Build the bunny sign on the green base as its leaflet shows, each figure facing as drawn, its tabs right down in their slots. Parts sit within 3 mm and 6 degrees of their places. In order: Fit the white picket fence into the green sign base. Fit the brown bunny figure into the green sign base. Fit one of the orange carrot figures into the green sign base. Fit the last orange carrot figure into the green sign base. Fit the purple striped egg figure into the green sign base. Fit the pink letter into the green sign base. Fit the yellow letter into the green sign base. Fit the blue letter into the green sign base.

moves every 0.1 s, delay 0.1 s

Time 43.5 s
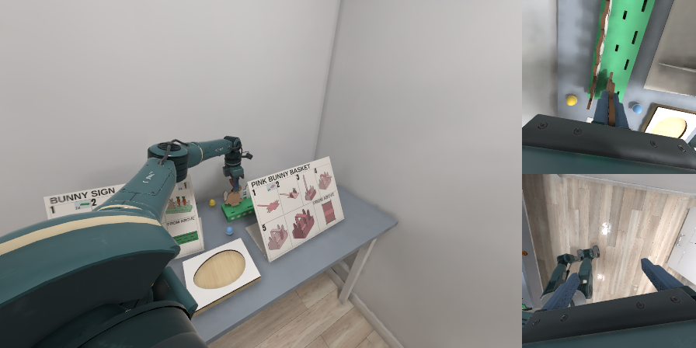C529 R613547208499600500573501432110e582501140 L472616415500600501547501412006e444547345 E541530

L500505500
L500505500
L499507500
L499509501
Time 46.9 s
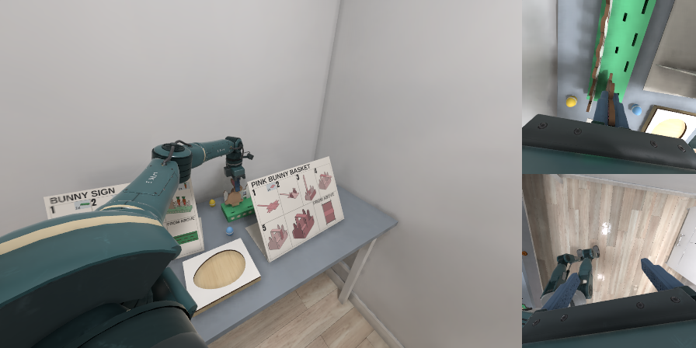C529 R613547208499600500573501432110e582501140 L474617415500600501547501412006e446548346 E541530

L500506500
L499505500
L499505500
L500505500
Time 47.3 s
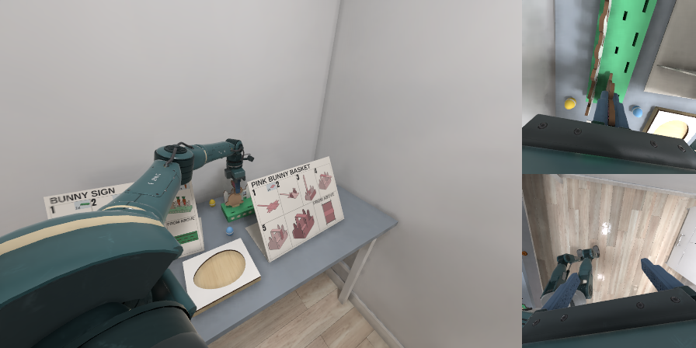C529 R613547208499600500573501432110e582501140 L474619415500600501547501412006e447549346 E541530

L500506501
L500506500
L500505500
L500503500
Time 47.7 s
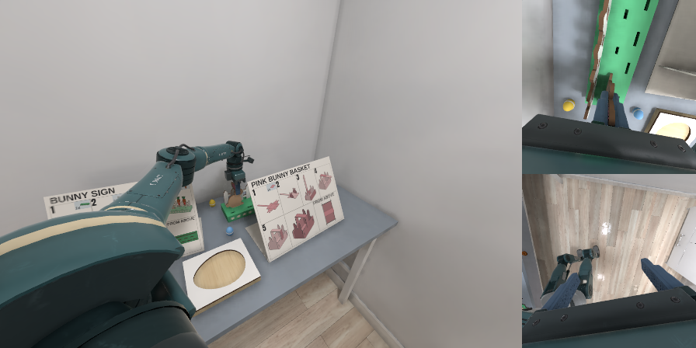C529 R613547208499600500573501432110e582501140 L474622415500600501547501412006e447550346 E541530

hold
hold
L500503500500500500515
L500503500500500500512
hold
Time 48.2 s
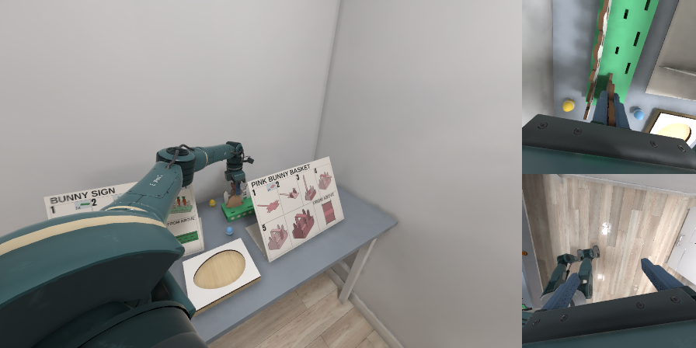C529 R613547208499600500573501432110e582501141 L474622415500600501547501412012e447551346 E541530

hold
L500499500
hold
hold
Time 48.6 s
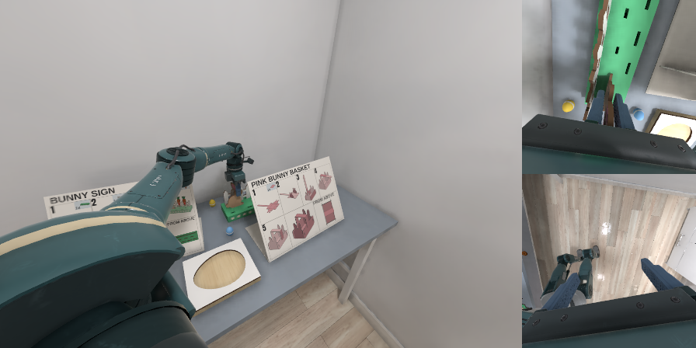C529 R613547208499600500573501432110e582501140 L474622415500600501547501412018e447551346 E541530

hold
hold
hold
L501489500
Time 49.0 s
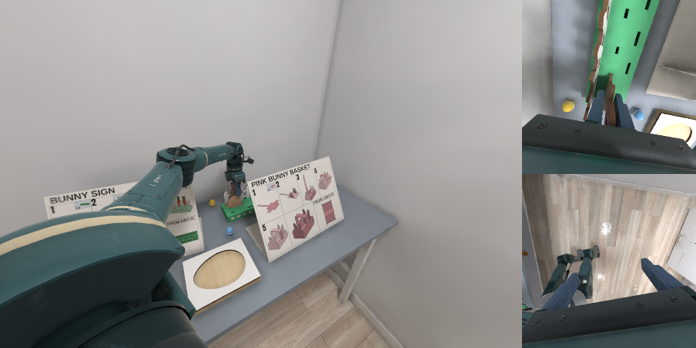C529 R613547208499600500573501432110e582501140 L474622415500600501547501412018e447551346 E541530

L501477501
L501463501
L499454500
L495448500500504500500
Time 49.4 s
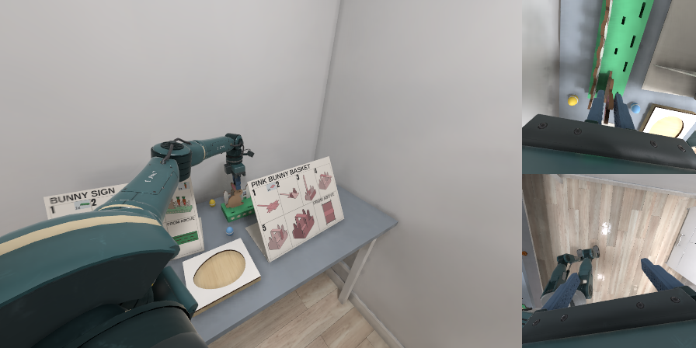C529 R613547208499600500573501432110e582501140 L474611416500600502547501412018e446547346 E541530

L491447500500507501500
L489446499500510501500
L490445499500512500500
L489447500500512500500
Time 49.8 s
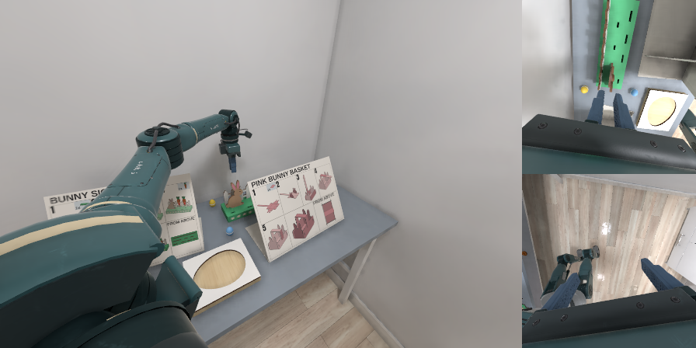C529 R613547208499600500573501432110e582501140 L470589415500600502537502407018e443538345 E541530

L489452500499512501500
L487461500499511501500
L488471500500510500500
L491488500500506500500
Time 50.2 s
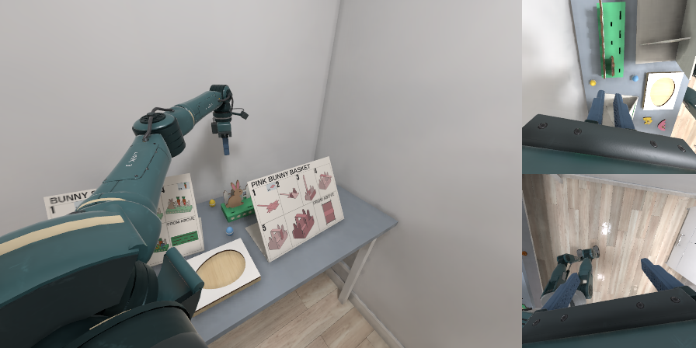C529 R613547208499600500573501432110e582501140 L465570415500600501521501402018e445530344 E541530

L496503500
L499507500500501501500
hold
hold
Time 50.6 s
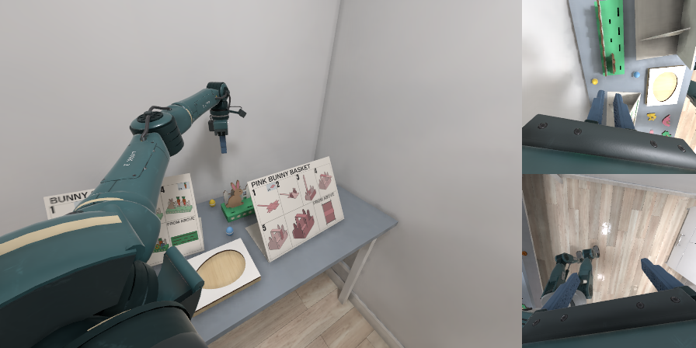C529 R613547208499600500573500432110e582501140 L464569415499600502517502401018e444530344 E541530

hold
B495503504
B486508510
B475514517
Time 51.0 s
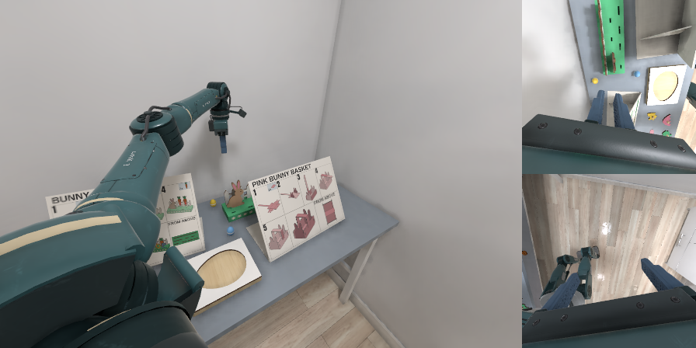C529 R612548208499600500573501432110e582501140 L464569415499600502517502401018e444530344 E541530

B465520524
B456524530
L499501500 B450527534
B445530538
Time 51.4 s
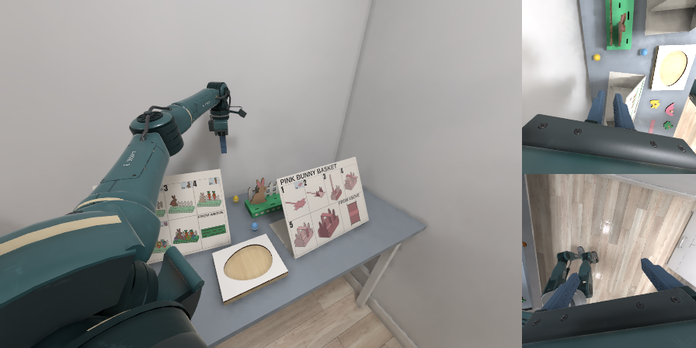C530 R612547208499600500573501432110e584501140 L464570415499600502517502401018e448530345 E541530

B441532540
B439532541
B440531541
B443530539
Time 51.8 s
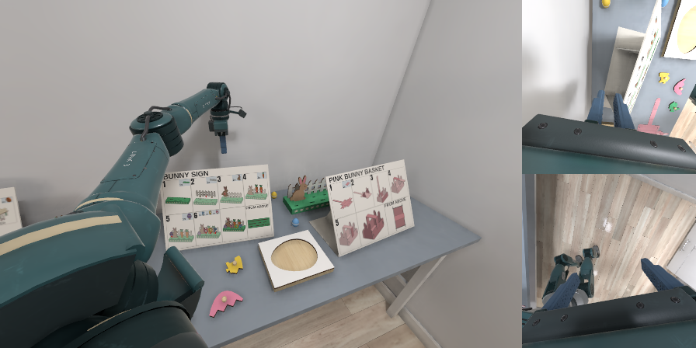C529 R613547208500600500573500432110e584501140 L464570415499600502517502401018e449530345 E541530

B448528536
B455525532
B463521526
B472516520
